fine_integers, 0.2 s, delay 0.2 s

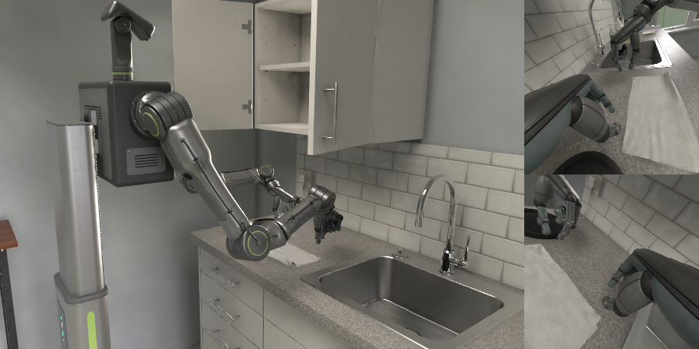R 700 -233 984, 5 20 -98, 90 41 13, 12, tips 18 35 148, 18 76 149, 8 52 89, -12 48 78, -25 46 71. L 699 -11 983, -27 -29 -92, -49 86 -12, 12, tips 18 -34 148, 18 -76 149, 8 -52 88, -12 -48 79, -25 -47 71. Camera -367 -1329 1530, 57 80 -20, 81 -58 0
69954,-23337,98438,-16460,-25802,-3075,1153,1775,3487,14779,1829,7631,14927,764,5210,8869,-1178,4791,7837,-2507,4622,7069,69880,-1098,98346,6809,-27000,3077,1189,1764,-3446,14767,1832,-7639,14933,767,-5192,8830,-1163,-4792,7860,-2504,-4679,7097

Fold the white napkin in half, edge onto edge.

68978,-23091,97755,-11526,-28220,-2354,1139,1787,3465,14782,1802,7618,14930,752,5203,8780,-1194,4792,7780,-2468,4626,7069,69079,-520,97639,4734,-28132,2329,1184,1782,-3440,14765,1817,-7684,14936,755,-5168,8794,-1165,-4793,7856,-2473,-4681,7114
